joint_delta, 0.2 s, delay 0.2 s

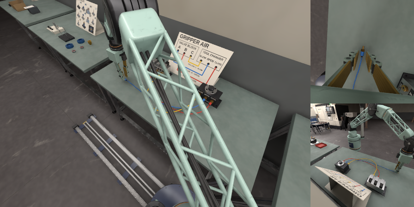R joints -66 62 60 0 58 -29, 450 929 50, 0 0 -100, 100 7 0, 30. Torso joints 162. Base. Camera 35 257 731, 44 37 -82, 65 -76 0

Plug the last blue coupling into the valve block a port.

R501513501500487507470 B500500500
